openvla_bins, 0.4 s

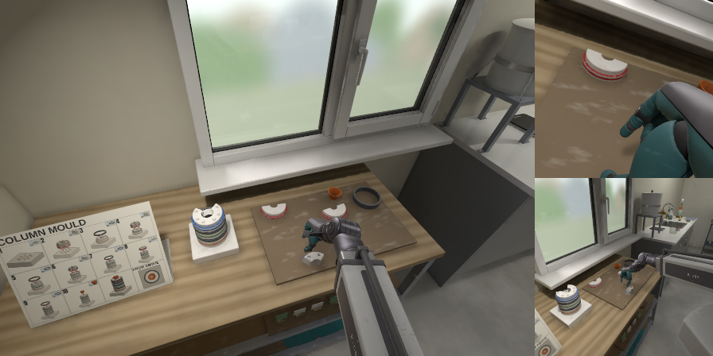R 132 221 907, -29 75 60, -1 -63 78, 21, tips 15 19 122, 15 75 123, 7 36 87, -9 31 78, -18 32 70. Base. Camera 883, 0 -74 -68

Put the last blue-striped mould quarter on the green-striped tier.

153 149 134 128 97 106 58 128 128 128 128 128 128 128 128 128 128 128 128 128 128 128 128 128 128
